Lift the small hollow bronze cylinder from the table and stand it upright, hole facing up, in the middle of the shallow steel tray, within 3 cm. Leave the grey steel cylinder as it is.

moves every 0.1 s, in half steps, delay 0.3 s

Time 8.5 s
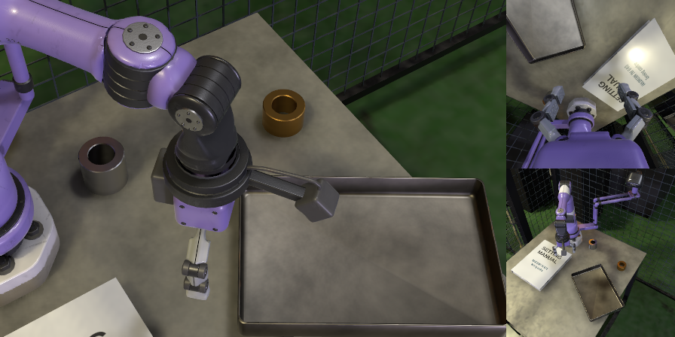C554 R492656349500600500479500402082

hold
R502502508500498500500
R505504524500494500500
R511510547500488500500
R518516570500482500500
R523520587500478500500
R525522595502478499500
R524526597502476499500
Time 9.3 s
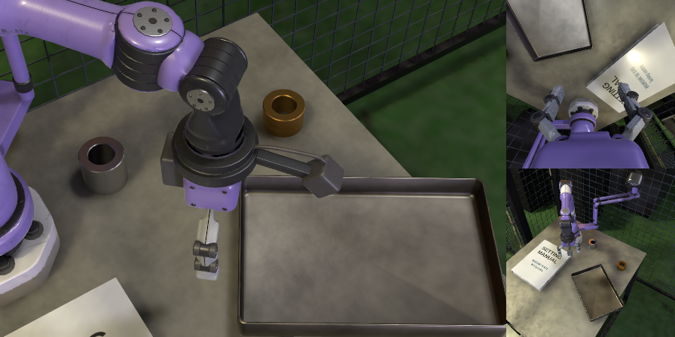C554 R494658356500600500486500401082

R524526597502474499500
R525526595502474499500
R525528595504476499500
R525532595504476499500
R525534595502476499500
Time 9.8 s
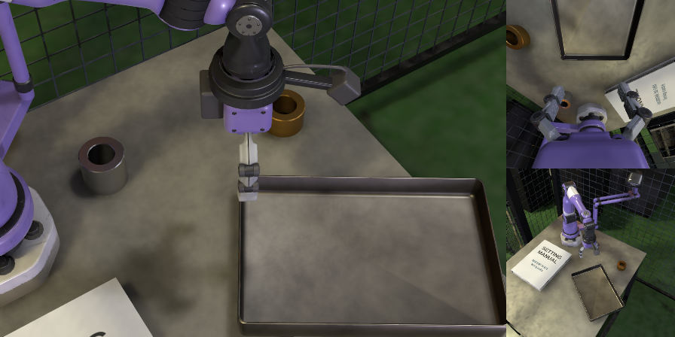C554 R500665382499600499508499400082

R524538593502476499500
R524542591504476499500
R523546587504476499500
R522552585502474499500
R519562576502476499500
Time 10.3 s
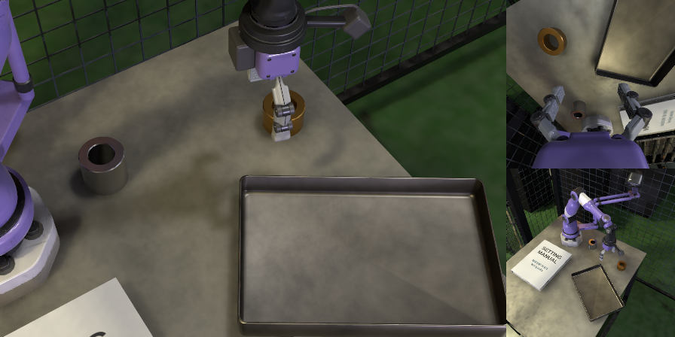C554 R507674408499600499531499405082

R516572562504478499500
R512564542503484497500
R506548521
R502528508
hold
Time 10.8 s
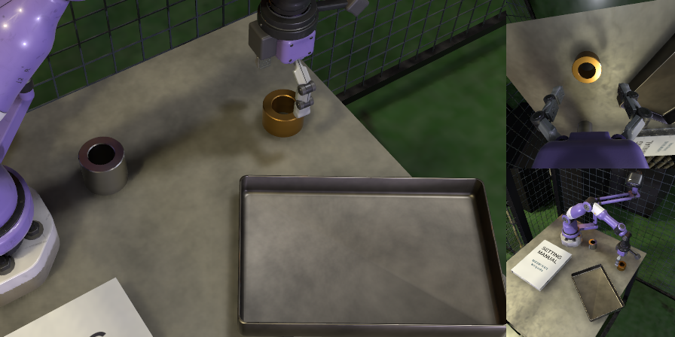C554 R512691428499600499550500414082

hold
R502502499
R502514499
R501524498
R499528498
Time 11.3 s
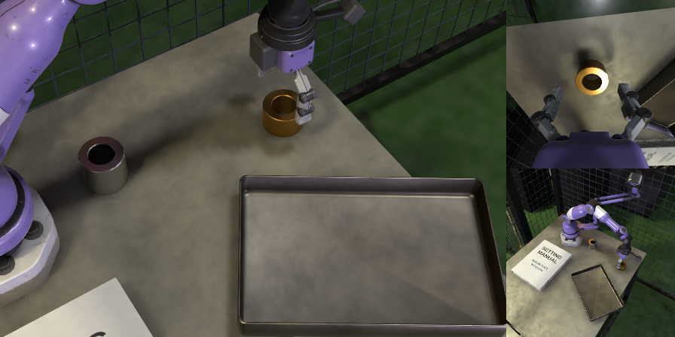C554 R512696429500600500551500414082

R499526498500500500460
R499518498
R500508500
hold
hold
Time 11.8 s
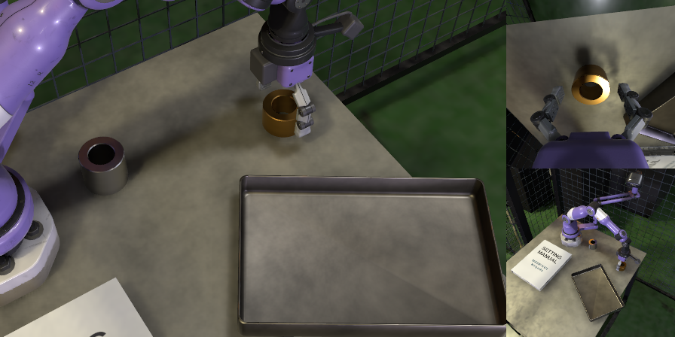C554 R512702429500600500551500414082

hold
hold
hold
hold
hold
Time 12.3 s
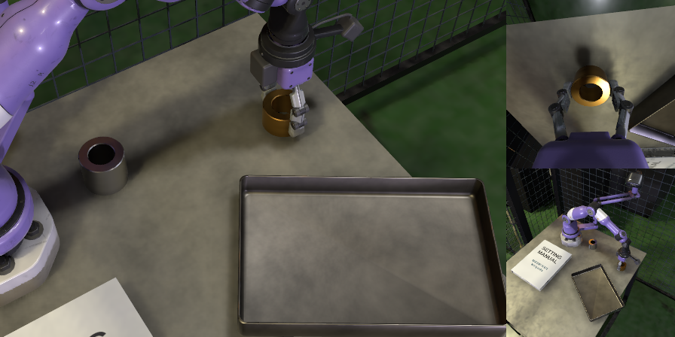C554 R512702429500600500551500414056

R499488498
R501470496500502500500
R507442488500510500500
R513422473500518500500
R524432445500522500500
R537452419500524500500
R543474404500524500500
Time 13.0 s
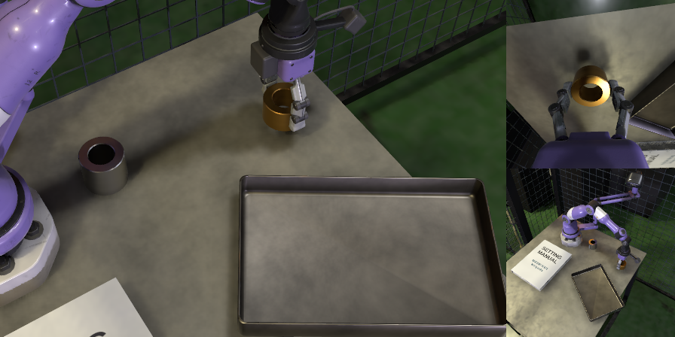C554 R513694427500600500547500412056

R544486400498526501500
R546494398498526501500
R546500398499526498500
R544508398499526498500
R543516402498524499500
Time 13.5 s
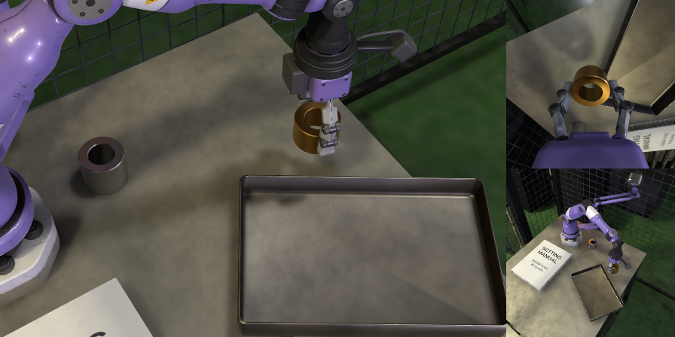C554 R522685406499600500528500404056

R537536419498522499500
R527552440500520500500
R515548466500514500500
R507532488499506498500
R501516498499502498500
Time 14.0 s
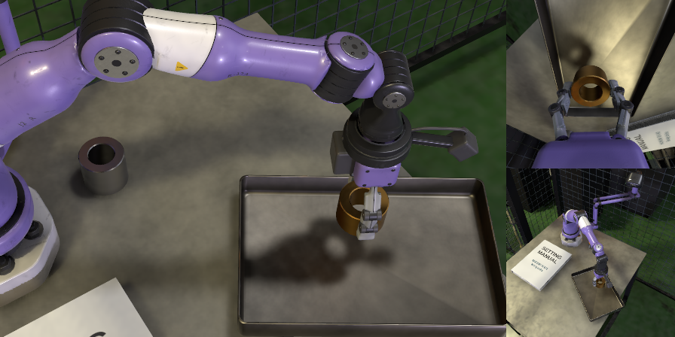C554 R534692379499600500503500400056

hold
hold
hold
R500508500
R500518500
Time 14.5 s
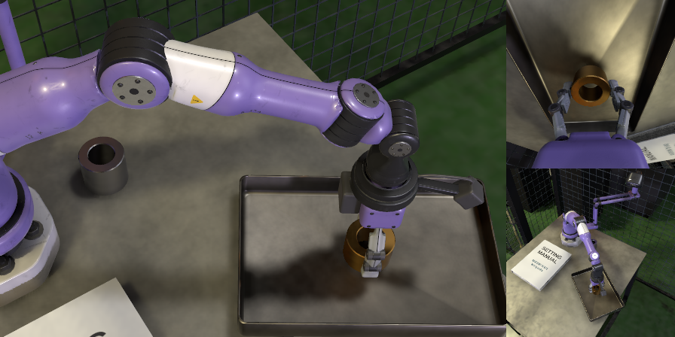C554 R535698376500600500498500400056

R500516500
R501510502500500500526
hold
hold
hold
hold
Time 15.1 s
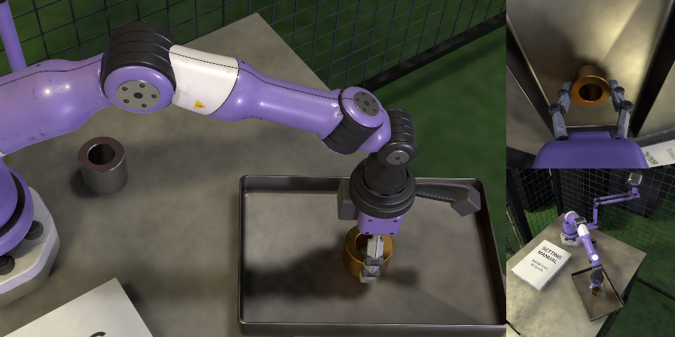C554 R535701376500600500498500400056

hold
R499498498
R499486498
R500470500
R500442500
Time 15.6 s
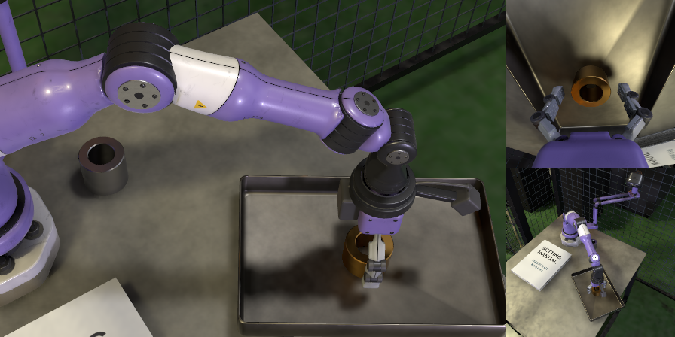C554 R536702376500600500498500400082

R498420501
R500414500
R501420502
R500440500
R500464500
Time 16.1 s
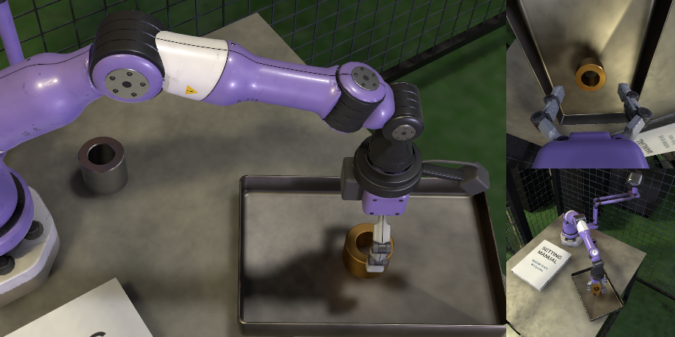C554 R535690376500600500498500400082

R500484500
hold
R500500500
hold
hold
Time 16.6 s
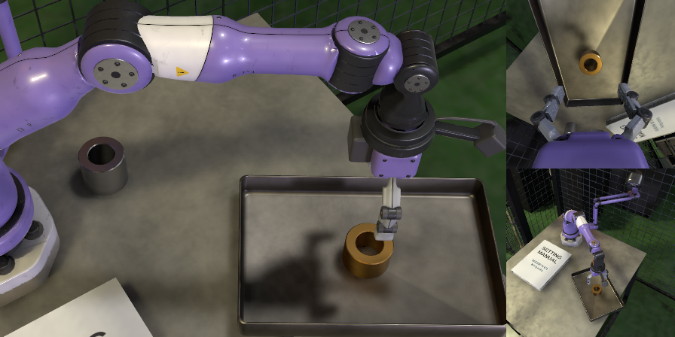C554 R535676376500600500498500400082

hold
hold
hold
hold
hold
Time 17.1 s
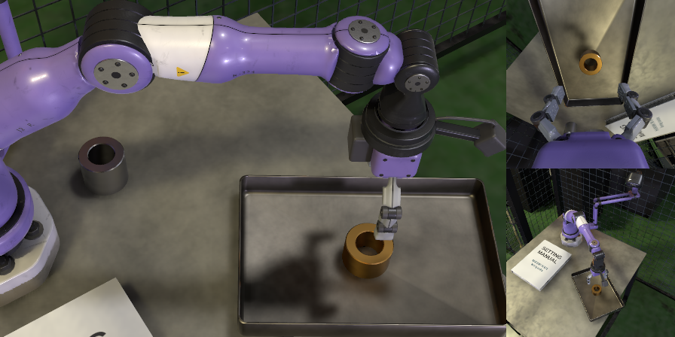C554 R535676376500600500498500400082

hold
hold
hold
hold
hold
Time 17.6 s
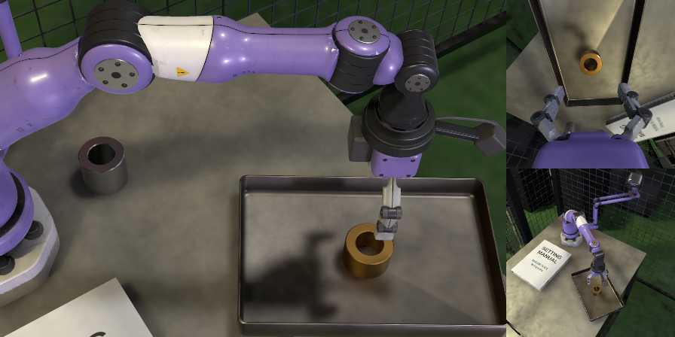C554 R535676376500600500498500400082

done
